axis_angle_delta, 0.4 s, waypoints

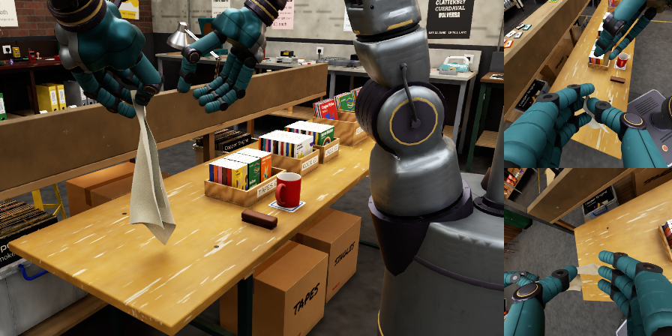R 443 526 402, 6 63 -77, 48 -70 -53, 46, tips 0 -39 232, 37 35 235, 0 36 235, -37 35 234. L 286 669 420, 66 -28 -69, -45 -89 -8, 0, tips 0 11 231, 37 2 232, 0 -16 237, -37 -3 232. Camera -665 612 580, 92 -19 -33, -20 -98 1

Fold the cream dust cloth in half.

right position: 1.0 -2.4 -2.0; rotation: 0.32 -0.33 0.89 17.1; gripper: 4.6; thumb: 0.0 0.0 0.0; index: 0.0 0.0 0.0; middle: 0.0 0.0 0.0; ring: 0.0 0.0 0.0
left position: -0.2 0.5 1.7; rotation: 0.42 0.79 -0.44 11.7; thumb: 0.0 -1.0 -0.5; index: 0.0 0.0 0.0; middle: 0.0 1.4 -0.5; ring: 0.0 0.1 0.0
